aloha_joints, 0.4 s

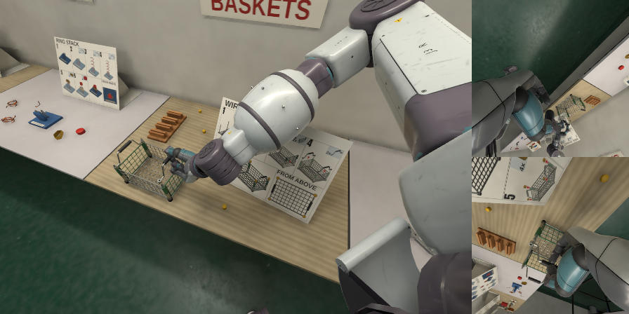R joints 116 42 -128 135 11 -51 -82, 597 -15 1015, 83 55 -5, -7 1 -100, 0, tips 25 44 133, 28 70 135, 9 56 79. L joints 63 99 -62 88 154 -75 84, 522 592 1136, 33 -94 3, 5 5 100, 5, tips 24 -40 133, 27 -76 136, 9 -54 93. Torso joints 514. Base. Head -27 51. Camera 159 -35 1481, 56 -29 -77, -46 -89 0
[1.098, 1.734, -1.084, 1.544, 2.692, -1.316, 1.468, 0.04, 0.024, -0.040, 0.133, 0.027, -0.076, 0.136, 0.009, -0.054, 0.093, 2.021, 0.733, -2.231, 2.363, 0.189, -0.897, -1.424, 0.00, 0.025, 0.044, 0.133, 0.028, 0.070, 0.135, 0.009, 0.056, 0.079, 0.514, 0.000, 0.000, 0.000, -0.474, 0.885]

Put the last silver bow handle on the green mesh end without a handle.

[1.098, 1.734, -1.084, 1.544, 2.692, -1.316, 1.468, 0.04, 0.024, -0.041, 0.133, 0.026, -0.076, 0.136, 0.009, -0.054, 0.093, 2.015, 0.730, -2.230, 2.359, 0.184, -0.899, -1.422, 0.00, 0.025, 0.050, 0.130, 0.029, 0.062, 0.131, 0.009, 0.056, 0.079, 0.514, 0.000, 0.000, 0.000, -0.474, 0.885]
